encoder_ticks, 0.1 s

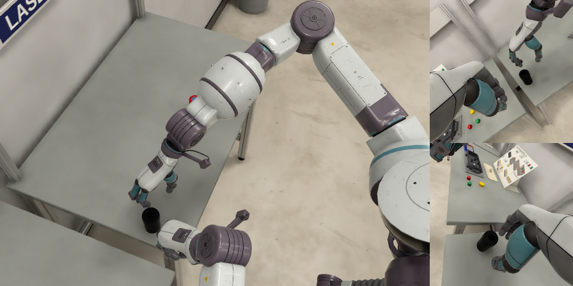R joints -35 138 60 107 93 -38 18, 747 -67 142, -1 -1 -100, 68 73 -1, 56, tips 21 19 153, 30 96 155, 6 96 154. L joints 118 53 -71 132 67 -87 64, 617 111 233, 1 -1 -100, -98 22 -1, 0, tips 21 -51 153, 30 -66 154, 6 -64 154. Torso joints 393. Camera 479 463 1243, 11 -56 -82, -97 -25 4
1654,3624,2729,3264,3109,1620,2252,56,21,19,153,30,96,155,6,96,154,3395,2651,1237,3545,2805,1056,2773,0,21,-51,153,30,-66,154,6,-64,154,393

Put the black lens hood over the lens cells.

1602,3656,2767,3232,3164,1631,2134,56,21,18,153,30,96,155,6,96,154,3394,2650,1237,3546,2804,1056,2774,0,21,-53,153,30,-64,154,6,-64,154,394
